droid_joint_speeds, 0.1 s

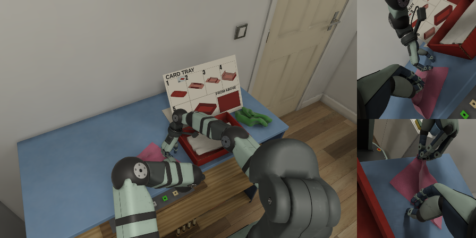R joints 100 1 18 38 -17 -67 -88, 610 -96 14, 6 -20 -98, -27 94 -20, 14, tips 13 25 105, 17 52 105, 3 53 105, -11 54 102. L joints 117 -8 57 107 67 35 23, 508 -36 61, 29 -1 -96, -95 6 -29, 0, tips 14 -39 102, 20 -43 105, 3 -45 104, -11 -40 102. Torso joints 734. Base. Camera 8 190 911, 63 -33 -71, -46 -89 0

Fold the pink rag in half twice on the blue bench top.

[0.17, 0.01, -0.04, 0.37, 0.02, 0.29, 0.15, 0.80, 0.000, 0.000, 0.000, 0.000, 0.000, 0.000, 0.000, 0.000, 0.000, 0.000, 0.000, 0.000, 0.04, 0.14, -0.04, 0.16, -0.13, 0.10, -0.12, 1.00, 0.000, 0.000, 0.000, 0.000, 0.000, 0.000, 0.000, 0.000, 0.000, 0.000, 0.000, 0.000, 0.000, 0.000, 0.000, 0.00]
